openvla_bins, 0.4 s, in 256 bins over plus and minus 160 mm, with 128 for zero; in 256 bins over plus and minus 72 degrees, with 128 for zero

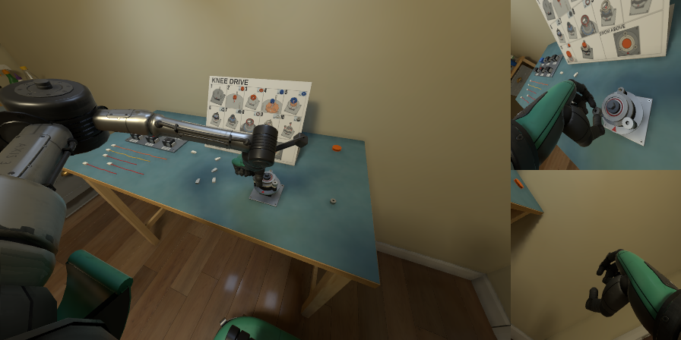R 569 133 285, 57 20 79, 5 -98 21, 15, tips 17 26 107, 17 68 108, 6 43 74, -10 40 66, -21 39 60. L -3 31 530, 5 74 67, 39 60 -69, 6, tips 17 -32 106, 18 -62 107, 6 -44 67, -10 -40 59, -21 -39 54. Base. Head 22 36. Camera 450, -5 -73 -68

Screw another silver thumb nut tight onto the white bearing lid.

128 128 128 128 128 128 38 128 128 128 128 128 128 128 128 128 128 128 128 128 128 128 128 129 127 126 96 99 0 129 120 124 129 136 124 128 128 132 128 128 132 128 128 131 128 128 128 128 128
